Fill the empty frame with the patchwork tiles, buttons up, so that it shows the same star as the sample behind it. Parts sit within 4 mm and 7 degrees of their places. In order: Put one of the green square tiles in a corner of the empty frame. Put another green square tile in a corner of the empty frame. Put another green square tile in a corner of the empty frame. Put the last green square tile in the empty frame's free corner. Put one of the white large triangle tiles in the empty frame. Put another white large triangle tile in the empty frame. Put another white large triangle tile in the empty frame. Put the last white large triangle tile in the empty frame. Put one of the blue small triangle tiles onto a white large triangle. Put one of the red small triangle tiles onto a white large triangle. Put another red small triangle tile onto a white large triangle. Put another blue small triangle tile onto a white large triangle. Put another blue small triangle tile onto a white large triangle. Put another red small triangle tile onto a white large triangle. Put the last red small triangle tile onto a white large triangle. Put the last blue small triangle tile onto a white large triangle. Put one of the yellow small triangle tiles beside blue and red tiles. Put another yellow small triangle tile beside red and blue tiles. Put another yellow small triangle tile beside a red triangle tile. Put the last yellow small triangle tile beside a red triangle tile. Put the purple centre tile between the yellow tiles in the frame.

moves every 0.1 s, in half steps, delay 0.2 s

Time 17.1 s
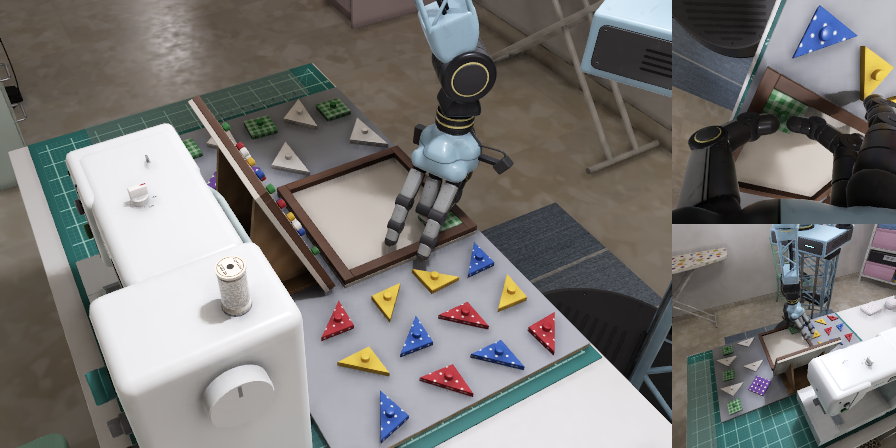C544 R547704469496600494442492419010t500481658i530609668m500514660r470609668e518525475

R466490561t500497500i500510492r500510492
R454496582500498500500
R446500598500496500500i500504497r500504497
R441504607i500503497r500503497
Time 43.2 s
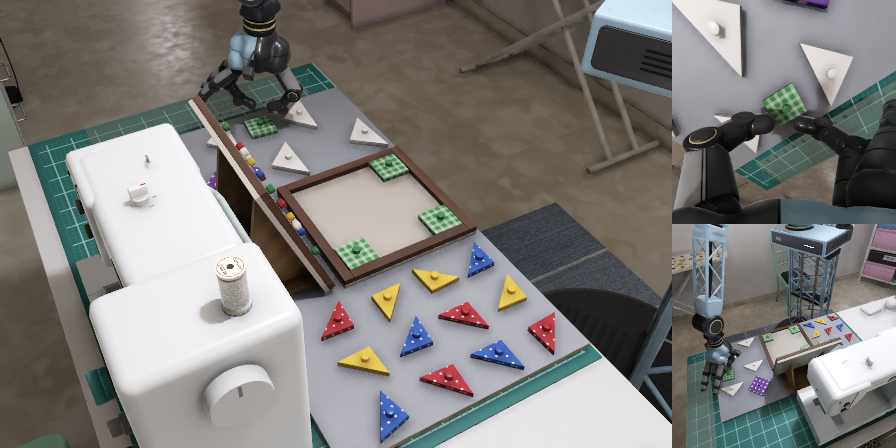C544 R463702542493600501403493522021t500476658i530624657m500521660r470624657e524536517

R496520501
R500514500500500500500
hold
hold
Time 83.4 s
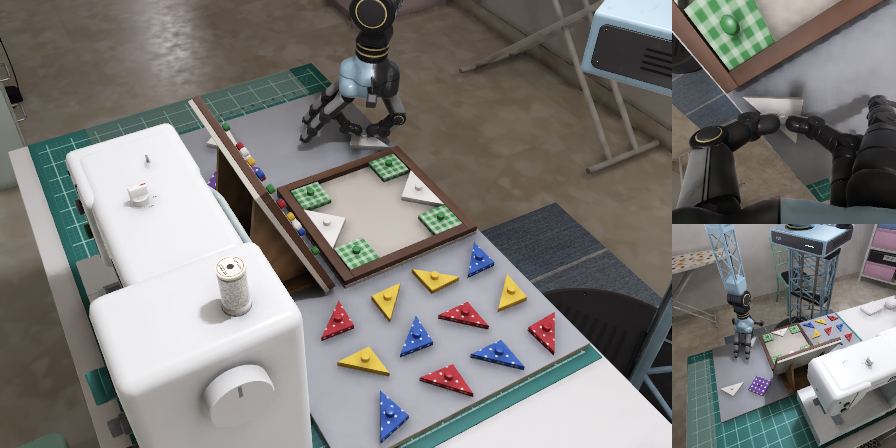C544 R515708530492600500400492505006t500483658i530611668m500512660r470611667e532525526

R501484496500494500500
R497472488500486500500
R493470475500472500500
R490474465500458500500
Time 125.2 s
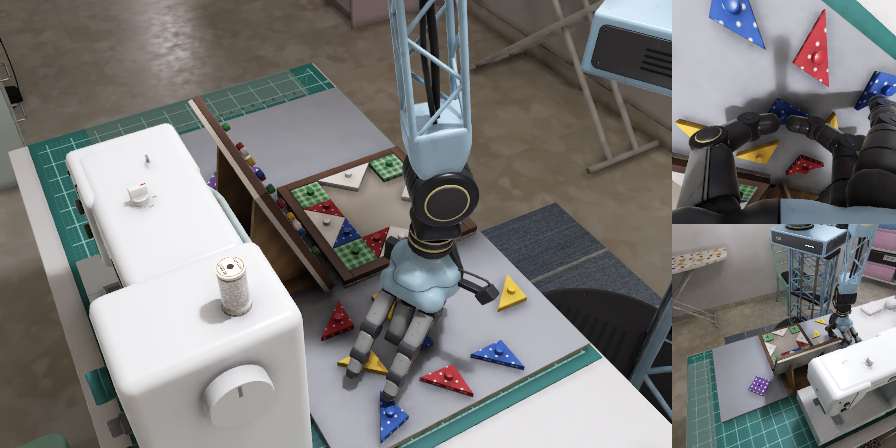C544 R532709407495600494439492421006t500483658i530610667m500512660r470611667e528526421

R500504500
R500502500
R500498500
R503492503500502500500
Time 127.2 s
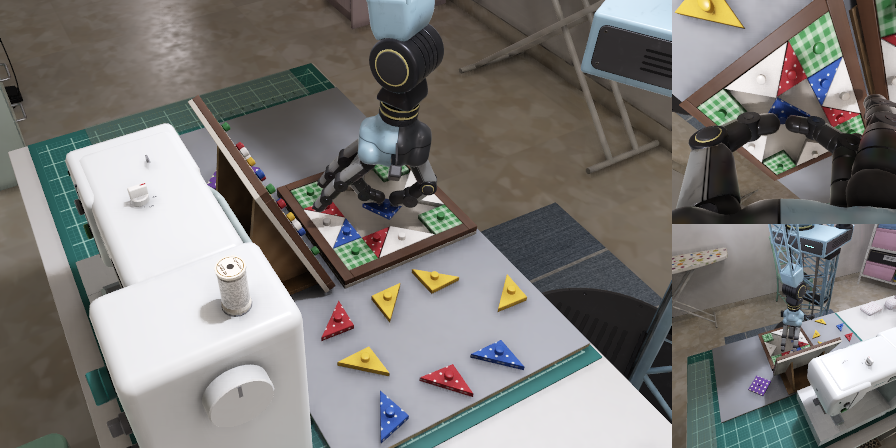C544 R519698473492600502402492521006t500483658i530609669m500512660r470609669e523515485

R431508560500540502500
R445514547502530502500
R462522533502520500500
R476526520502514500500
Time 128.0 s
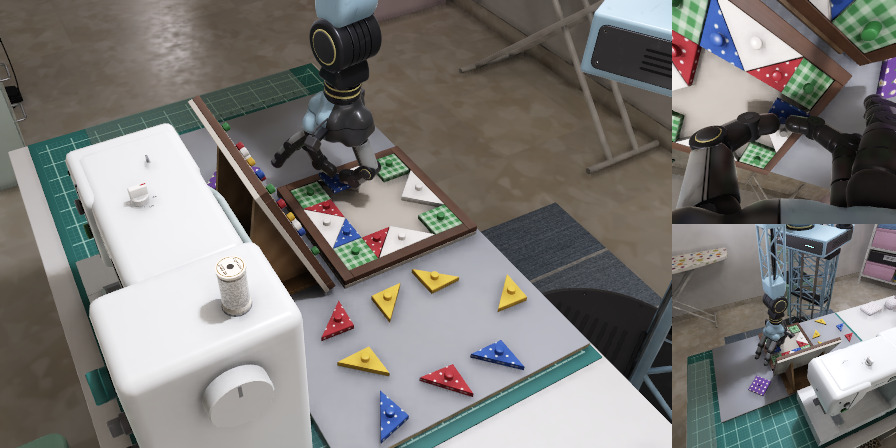C544 R502701489493600504416492554006t500483658i530609669m500512660r470609669e521519484

hold
hold
R500516500500502500500
R500522500
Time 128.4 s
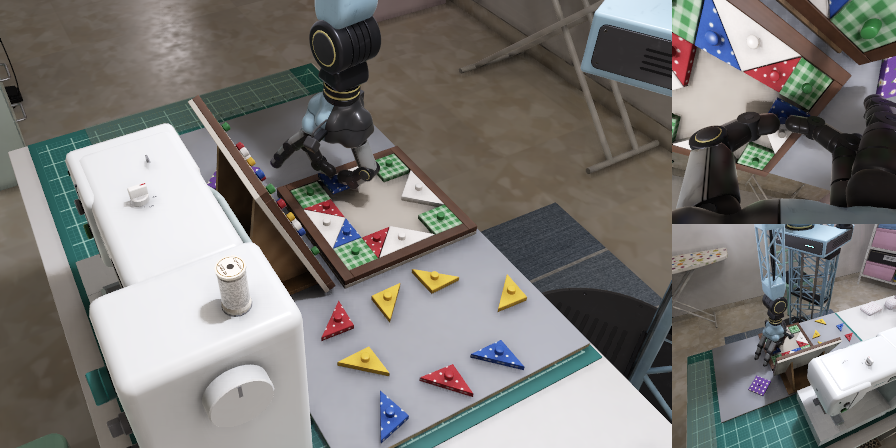C544 R502702489493600504416492554006t500483658i530609669m500512660r470609669e521519484

R500526500500502500500
R500526502
R498524502
R495522503
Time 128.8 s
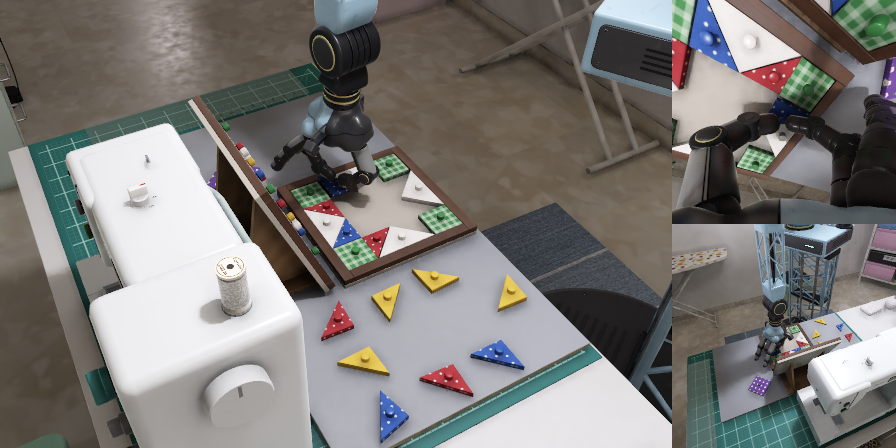C544 R502704489493600505417492555006t500483658i530609669m500512660r470609669e520522485

R495520503
R497518503
hold
hold
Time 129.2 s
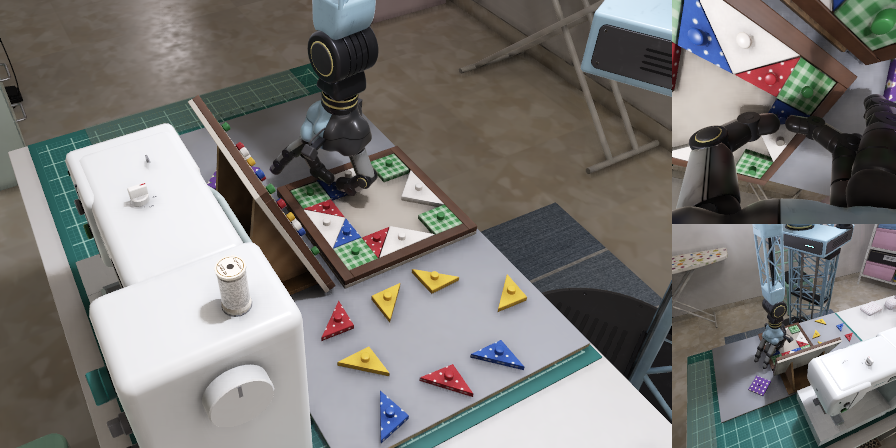C544 R501707490493600504417492555006t500483658i530609669m500512660r470609669e519524485

hold
R500510500i500499500m500498499r500499500
Rt500501500i500499500m500499500
R502506500t500499500i500501500m500501500r500501500
R500502498i500501500r500501500
R500496498t500498500m500502500
R502490498t500496500i500506496m500505500r500506496
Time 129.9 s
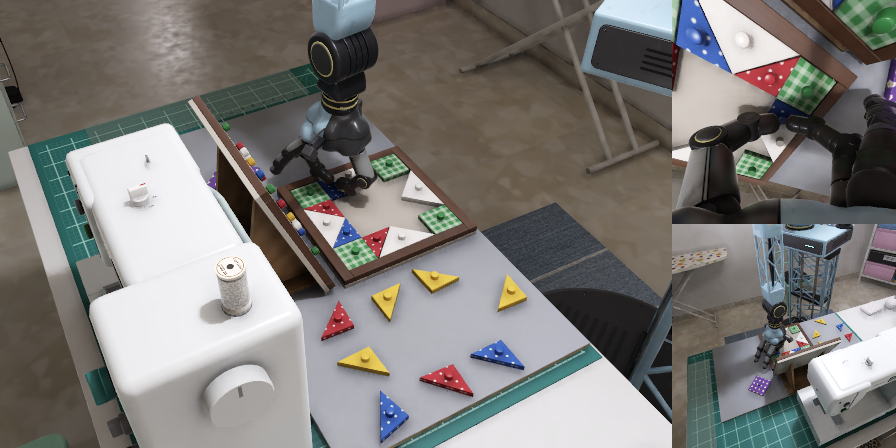C544 R501706490493600505417492555007t500482658i530610669m500512660r470610669e520523485

R516488490500492500500t500493500i500511492m500508500r500511492
R532490479500480500500t500495500i500511491r500512491
R559494461500466500500t500497500i500508493r500509492
R580498444500454500500i500506495r500506495
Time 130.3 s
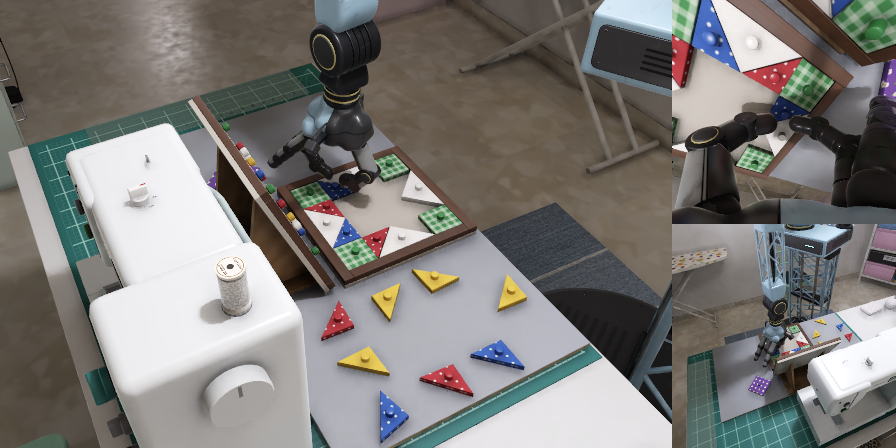C544 R504702487493600504414492550018t500477658i530618663m500519660r470618663e521519486

R596500424500446500500i500505496
R599504409500440498500r500502498e497502486
R596506395500438498500e491506459
R588506389500438498500e489508429
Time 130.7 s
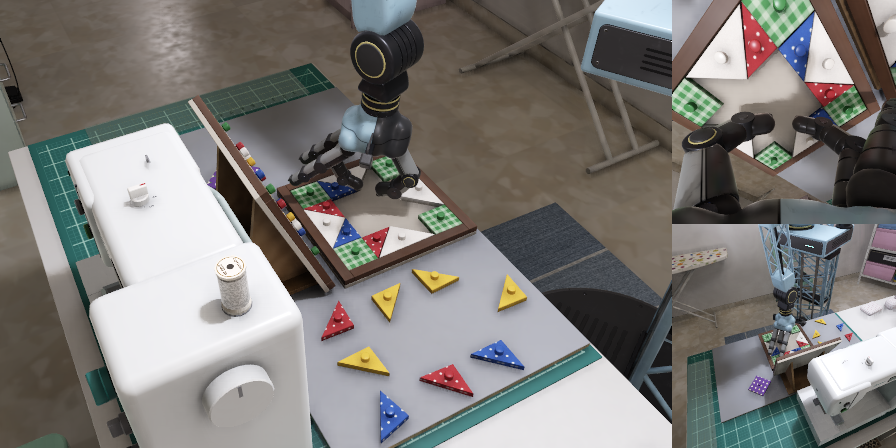C544 R521700473492600502402491516021t500476658i530624657m500521660r470624657e522518487

R576508387500438500500i500501499r500501499e489510402
R561512386500438500500e492510389
R542512384500440498500e501508381
R527510381500444498500i500502498
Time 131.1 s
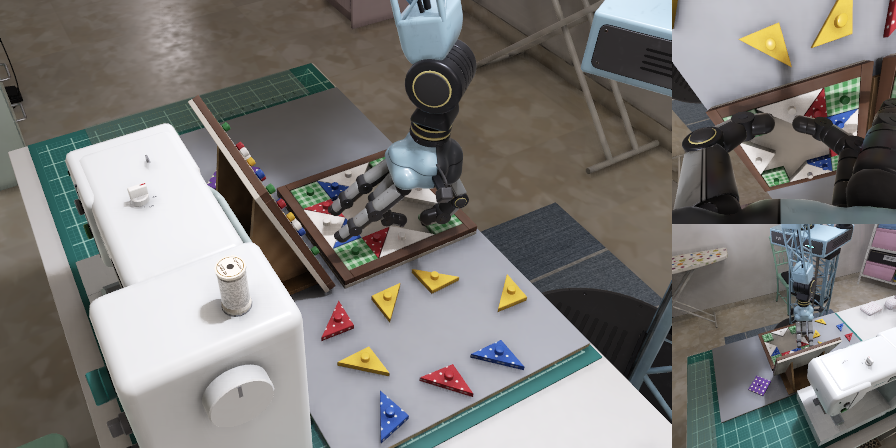C544 R536700451492600498404491473021t500476658i530623658m500521660r470625657e520520469

R511506381500446498500
R503506381500446500500
R491506381498446500500
R479506384500446500500
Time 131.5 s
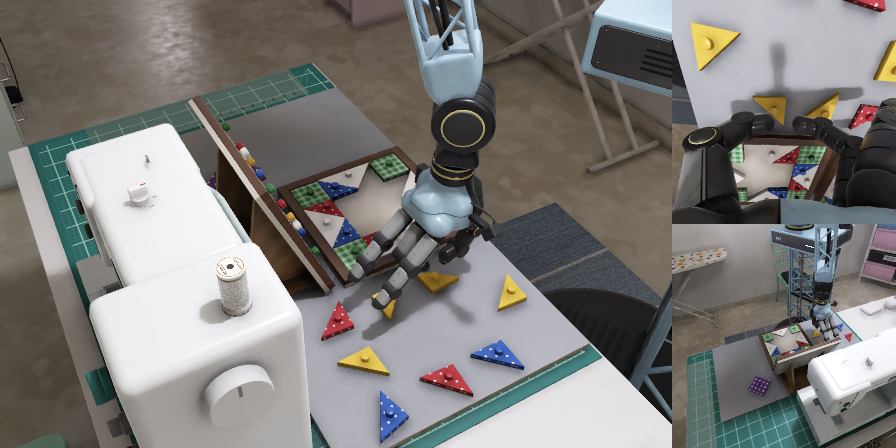C544 R539699427494600496422492438021t500476658i530623659m500521660r470625657e524518442

R464506381500444500500i500503497
R458508372500440500500
R453510371500440500500
R451508380500442500500
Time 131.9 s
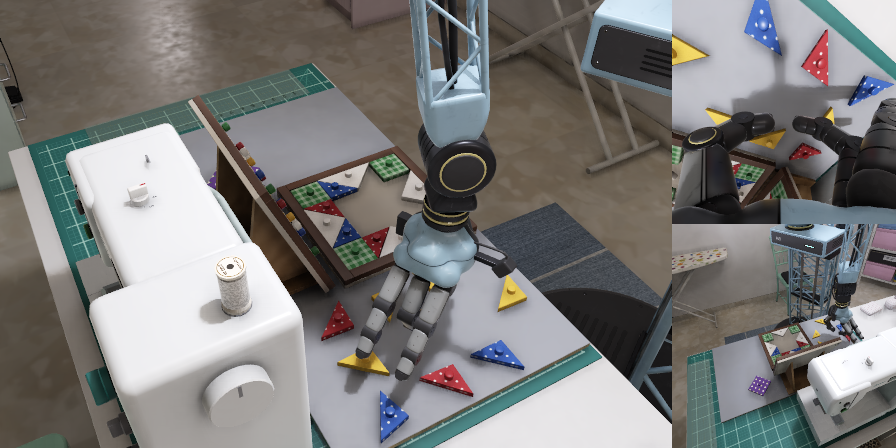C544 R533699403496600493452492413021t500476658i530623659m500521660r470625657e535516418

R452508394500446500500
R457514415498456500500
R463524434498466500500
R474534457498478500500
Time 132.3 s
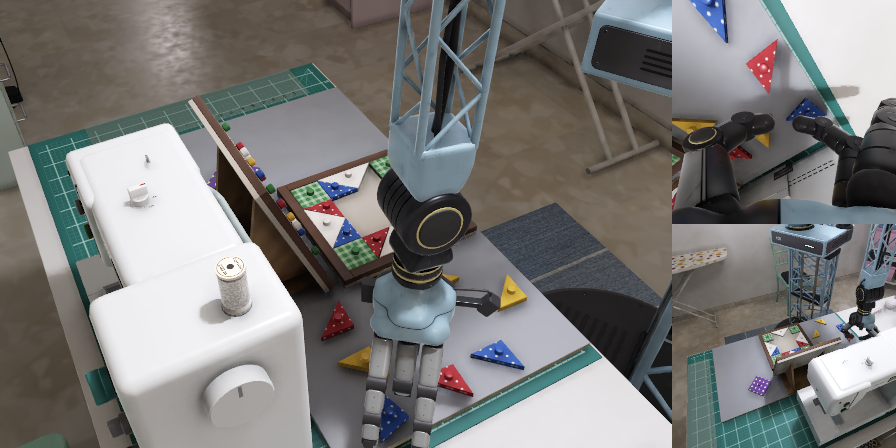C544 R524699381499600493487493401021t500476658i530622659m500521660r470625657e542518404

R486538474500486500500
R493536487498492500500
R497528495498496502500
hold
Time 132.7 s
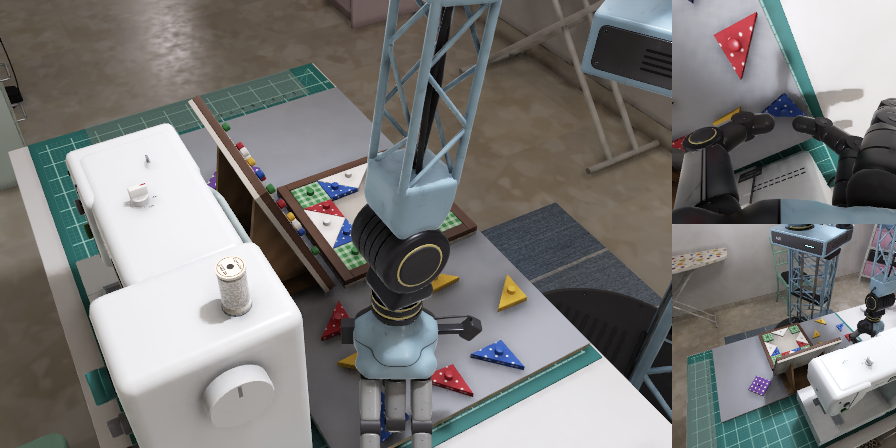C544 R520704374501600493499493400021t500476658i530622659m500521660r470625657e541525401

R500512500
hold
R500510500
Rt500501500i500502498m500499500
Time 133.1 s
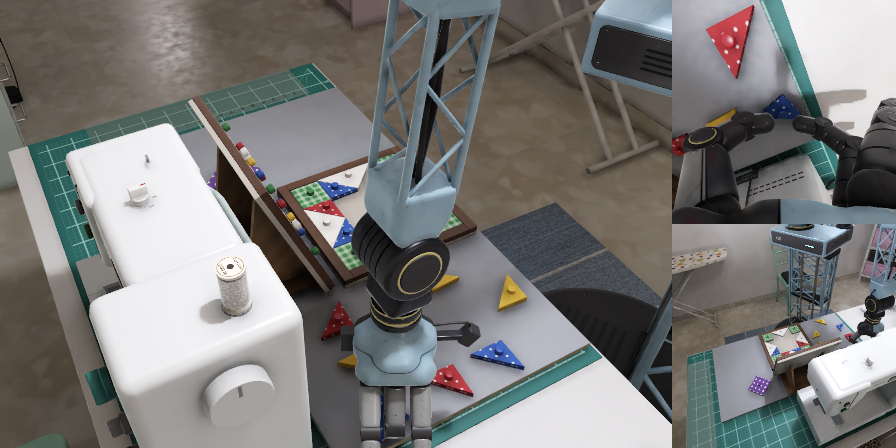C544 R520706374500600492500492400021t500476658i530622659m500521660r470625657e540526401

R502516500t500504500m500496500
R502526502t500505500m500495500
R502530502t500505500i500503497m500495500
R502522502t500504500m500495500
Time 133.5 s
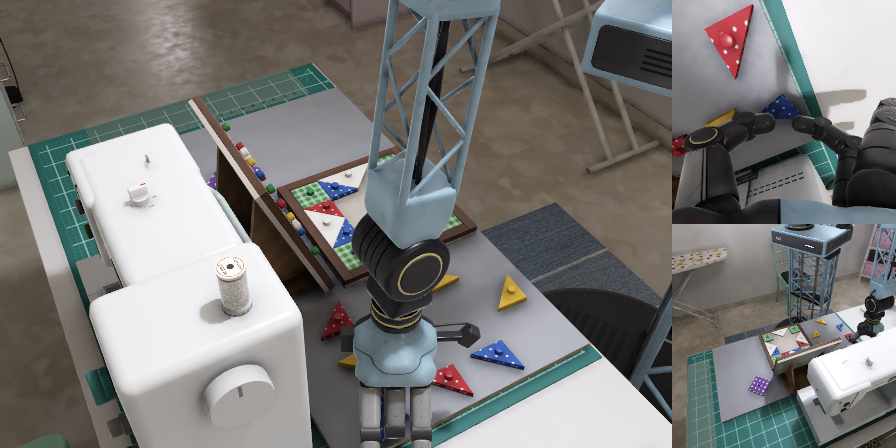C544 R520707374500600492500492400016t500479658i530621660m500518660r470625657e540527400

R500514502t500503500m500495500
Rt500503500m500495500
R500510500t500504500m500495500
Rt500499500m500499500
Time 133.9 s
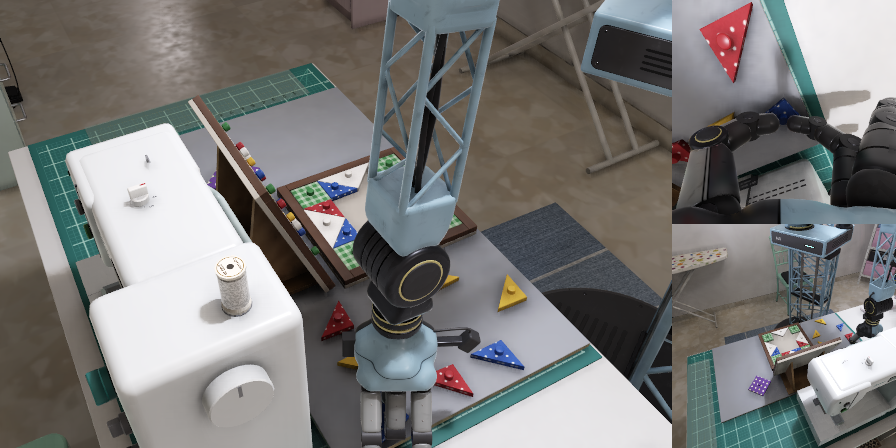C544 R520709374500600492500492400006t500483658i530621660m500512660r470625657e539528400

Rt500501499i500502498m500497498r500497503
Rt500501498i500499501r500494505
Rt500503498i500497502m500496498r500493506
Ri500497502r500492506
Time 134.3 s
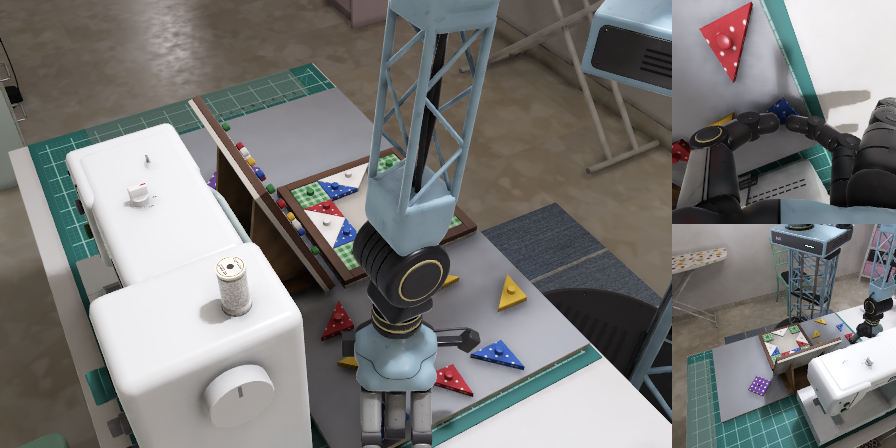C544 R521709374500600492500492400006t500482658i530620661m500512660r470623659e540528400

R500508502i500497502r500492506
R500504502i500494504r500492506
R500496500i500493505r500493505
R501486506500498500500
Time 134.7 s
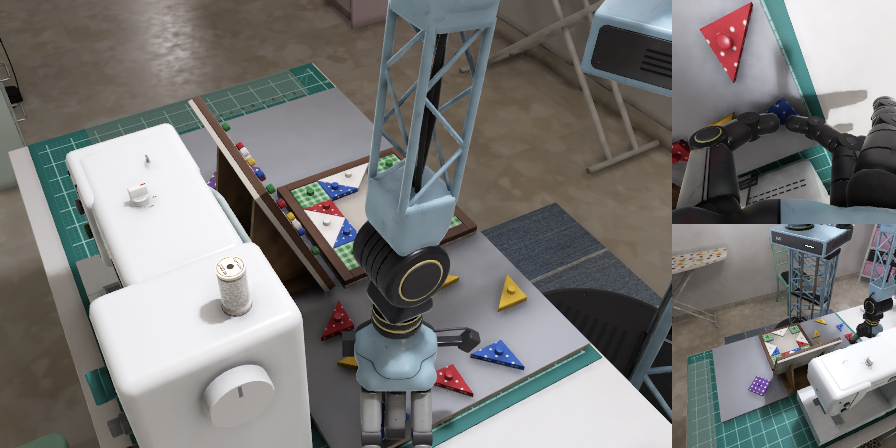C544 R521708374500600492500492400006t500483658i530616664m500512660r470613666e540528400

R503474524500490500500i500495503
R507468550500480500500
R511470577500468500500
R518478601500458498500
